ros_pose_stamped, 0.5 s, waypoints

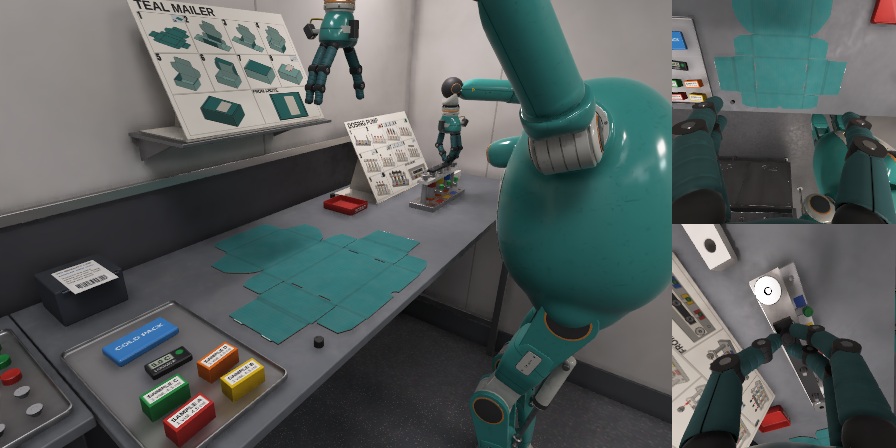R 442 -304 142, -3 -1 -100, -94 34 3, 5, tips 0 -10 145, 12 14 146, -12 9 146. L 395 378 398, 1 0 -100, 0 -100 0, 126, tips 0 75 145, 12 -74 147, -12 -74 147. Base. Camera -129 1036 461, 58 -72 -38, -78 -63 0
right_pose: {position: {x: 0.4424, y: -0.3045, z: 0.1418}, orientation: {x: 0.576, y: -0.817, z: -0.006, w: 0.014}}
right_gripper: {position: 0.0046}
right_thumb: {thumb_x: 0.0000, thumb_y: -0.0101, thumb_z: 0.1449}
right_index: {index_x: 0.0115, index_y: 0.0140, index_z: 0.1464}
right_middle: {middle_x: -0.0115, middle_y: 0.0090, middle_z: 0.1456}
left_pose: {position: {x: 0.3954, y: 0.3782, z: 0.3978}, orientation: {x: -1.000, y: 0.000, z: -0.003, w: 0.002}}
left_gripper: {position: 0.1261}
left_thumb: {thumb_x: 0.0000, thumb_y: 0.0751, thumb_z: 0.1454}
left_index: {index_x: 0.0115, index_y: -0.0741, index_z: 0.1465}
left_middle: {middle_x: -0.0115, middle_y: -0.0741, middle_z: 0.1465}
base: {forward: 0.0000, left: 0.0000, turn_left: 0.000}

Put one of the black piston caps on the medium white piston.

right_pose: {position: {x: 0.4424, y: -0.3045, z: 0.1438}, orientation: {x: 0.577, y: -0.817, z: -0.006, w: 0.015}}
right_gripper: {position: 0.0115}
right_thumb: {thumb_x: 0.0000, thumb_y: -0.0146, thumb_z: 0.1451}
right_index: {index_x: 0.0115, index_y: 0.0180, index_z: 0.1465}
right_middle: {middle_x: -0.0115, middle_y: 0.0133, middle_z: 0.1458}
left_pose: {position: {x: 0.3955, y: 0.3776, z: 0.3976}, orientation: {x: -1.000, y: 0.000, z: -0.004, w: 0.002}}
base: {forward: -0.0002, left: -0.0007, turn_left: -0.001}
